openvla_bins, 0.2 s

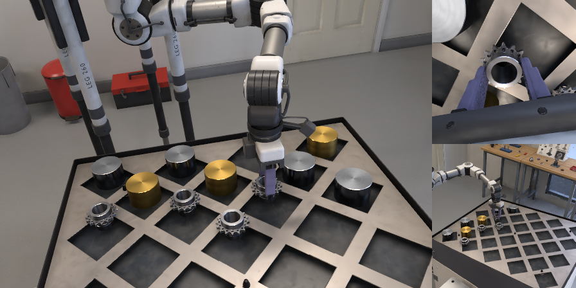R 111 80 840, 10 82 56, 14 54 -83, 45. Base. Camera 676, -8 -75 -65

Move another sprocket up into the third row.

128 127 130 128 128 128 81 128 128 128
